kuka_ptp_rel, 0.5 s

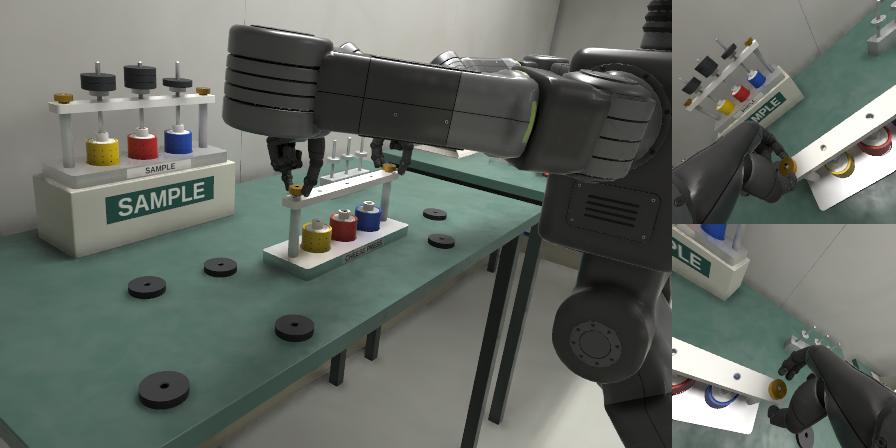R joints 92 40 -90 119 53 -91 91, 466 -132 996, 1 -1 -100, 98 -20 1, 46, tips 15 16 124, 23 77 125, 7 78 125, -10 40 66, -21 39 59. L joints 98 50 -96 121 57 -75 75, 467 162 1003, 0 0 -100, -100 2 0, 12, tips 15 -28 124, 15 -65 125, 7 -45 63, -10 -43 56, -22 -42 51. Torso joints 310. Base. Camera -119 847 1272, 55 -76 -35, -79 -61 9

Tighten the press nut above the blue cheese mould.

R: GRIP(45.6)
L: PTP_REL {A1 0.05, A2 -0.03, A3 0.07, A4 -0.03, A5 0.09, A6 -0.06, A7 -0.05}
L: GRIP(19.7)
L: SET_thumb({thumb_x -0.9, thumb_y 17.9, thumb_z 3.5})
L: SET_index({index_x -1.9, index_y -18.4, index_z 3.7})
L: SET_middle({middle_x 0.0, middle_y 0.1, middle_z 3.1})
L: SET_ring({ring_x 0.3, ring_y 1.7, ring_z 3.1})
L: SET_little({little_x -0.7, little_y 0.5, little_z 1.7})
